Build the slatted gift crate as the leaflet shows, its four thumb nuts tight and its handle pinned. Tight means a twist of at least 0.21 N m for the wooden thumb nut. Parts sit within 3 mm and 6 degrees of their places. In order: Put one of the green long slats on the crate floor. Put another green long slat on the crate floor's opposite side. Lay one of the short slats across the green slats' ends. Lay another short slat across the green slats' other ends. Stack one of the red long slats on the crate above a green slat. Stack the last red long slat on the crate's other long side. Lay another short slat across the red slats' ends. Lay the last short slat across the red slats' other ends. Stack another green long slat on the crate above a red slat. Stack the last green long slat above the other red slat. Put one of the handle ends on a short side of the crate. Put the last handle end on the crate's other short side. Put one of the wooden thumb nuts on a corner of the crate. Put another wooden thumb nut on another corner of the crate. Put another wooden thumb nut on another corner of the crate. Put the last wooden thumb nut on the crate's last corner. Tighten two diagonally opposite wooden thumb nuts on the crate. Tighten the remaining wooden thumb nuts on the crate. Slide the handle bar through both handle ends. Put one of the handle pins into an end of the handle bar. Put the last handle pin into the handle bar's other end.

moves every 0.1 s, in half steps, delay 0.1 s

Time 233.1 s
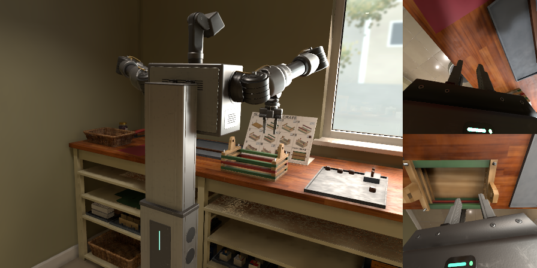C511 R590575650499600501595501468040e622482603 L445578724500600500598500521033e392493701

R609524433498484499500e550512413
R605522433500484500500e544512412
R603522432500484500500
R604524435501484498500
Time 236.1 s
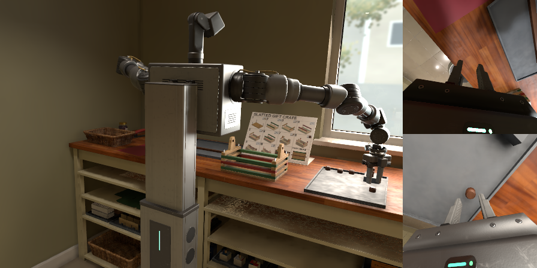C511 R694616588500600500598500522040e642521563 L446578724500600500598500521033e392493701

hold
hold
R500512500
R502526501
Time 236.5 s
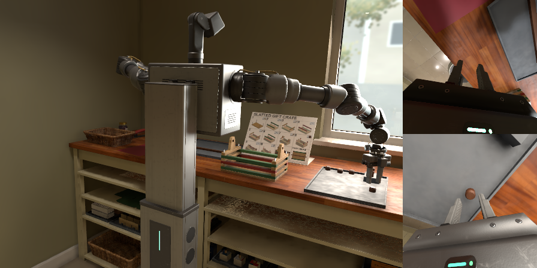C511 R694616588500600500598500522040e642521563 L446578724500600500598500521033e392493701

R500536500
R500536500
R500532500
R500524500
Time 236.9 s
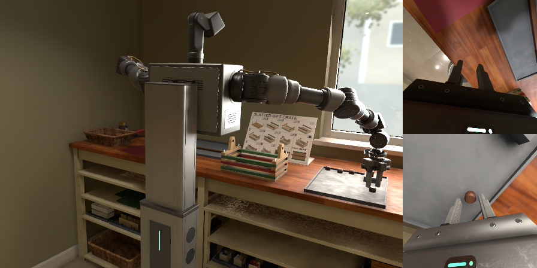C511 R694622588500600500598500522040e641525566 L446578724500600500598500521033e392493701

R500514500
R498506499
hold
R500500500500500500460
